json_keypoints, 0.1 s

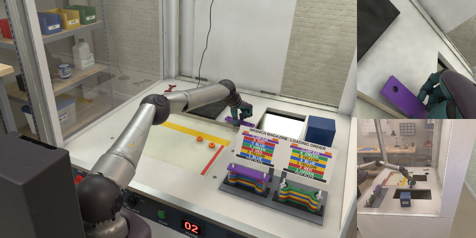R 845 -118 8, 0 -21 -98, 99 -14 3, 15, tips 17 25 106, 17 66 107, 6 44 71, -10 40 63, -21 39 56. Base. Camera -337 -417 693, 78 40 -49, 46 -89 1
{"arm": {"points": [844.6, -93.0, 125.3, 828.0, -115.9, 7.4, 862.3, -120.6, 8.6], "thumb": [17.3, 25.4, 106.2], "index": [17.5, 66.4, 107.0], "middle": [6.3, 43.7, 71.0], "ring": [-9.6, 40.3, 63.3], "little": [-21.0, 39.3, 56.5]}, "base": [0.0, 0.0, 0.000]}

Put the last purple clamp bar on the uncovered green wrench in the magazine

{"arm": {"points": [844.9, -93.2, 147.2, 835.1, -117.1, 29.6, 855.0, -119.9, 30.2], "thumb": [17.3, 29.9, 105.2], "index": [18.1, 60.9, 106.0], "middle": [6.3, 43.7, 68.8], "ring": [-9.6, 40.4, 61.0], "little": [-20.6, 39.8, 54.5]}}
